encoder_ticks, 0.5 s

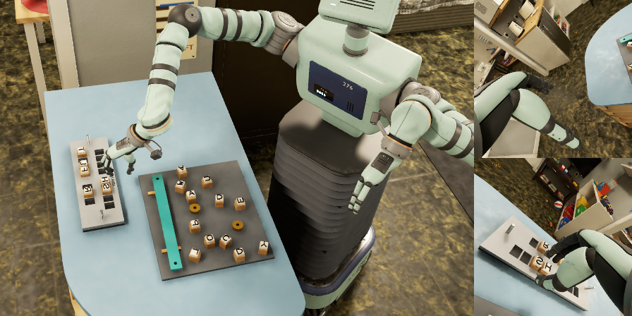R joints 116 57 -121 80 -122 69 -101, 661 -314 107, 1 0 -100, 72 -69 1, 34, tips 13 16 104, 18 63 106, 3 63 106. L joints 89 89 -37 116 124 -112 87, 483 284 336, 0 0 -100, -100 0 0, 81, tips 13 10 103, 18 -89 104, 3 -90 105. Torso joints 184. Base. Camera 1359 541 1308, -57 -39 -72, -63 77 8
3364,2701,673,2962,657,2837,897,34,13,16,104,18,63,106,3,63,106,3057,3058,1623,3363,3459,772,3035,81,13,10,103,18,-89,104,3,-90,105,184,0,0,2048

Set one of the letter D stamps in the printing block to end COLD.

3404,2612,657,2983,679,3041,1069,34,13,16,105,18,63,106,3,63,106,3057,3059,1623,3364,3459,772,3035,81,13,10,103,18,-89,104,3,-90,105,184,0,0,2048
